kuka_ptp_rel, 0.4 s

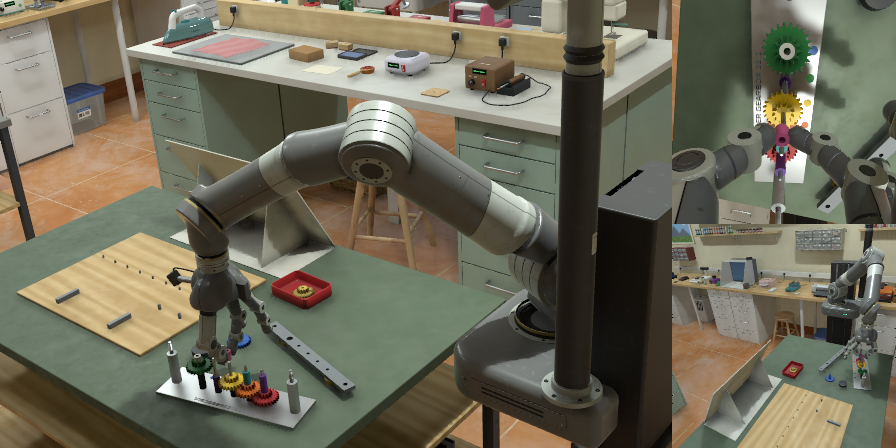R joints -62 43 -45 93 15 69 63, 567 301 118, 0 0 -100, 26 -97 0, 9, tips 0 -19 175, 30 95 176, 0 13 178, -30 95 176. Torso joints 781. Base. Camera -591 1182 1042, 63 -65 -43, -74 -66 -8

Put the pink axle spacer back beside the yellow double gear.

PTP_REL {A1 -0.33, A2 1.26, A3 0.05, A4 0.01, A5 0.31, A6 -1.19, A7 0.84}
GRIP(0.0)
